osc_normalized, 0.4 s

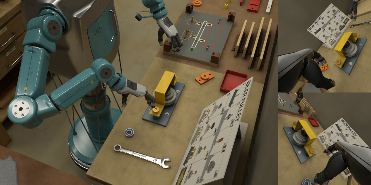R 394 -244 1012, 0 0 -100, 94 34 0, 87, tips 15 -3 125, 24 98 127, 6 100 125. L 396 91 1036, 0 0 -100, -94 34 0, 60, tips 15 -9 125, 21 -84 125, 4 -84 125. Base. Camera 730 -896 1899, -30 60 -74, 91 40 -4

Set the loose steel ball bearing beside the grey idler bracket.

[-0.118, -0.184, -0.405, 0.000, 0.000, 0.000, -0.25, 0.001, 0.046, 0.000, -0.001, -0.053, 0.000, 0.000, -0.072, 0.000, 0.000, 0.000, 0.000, 0.000, 0.000, 0.000, -0.26, 0.000, 0.000, 0.000, 0.000, 0.000, 0.000, 0.000, 0.000, 0.000, 0.000, 0.000, 0.000]
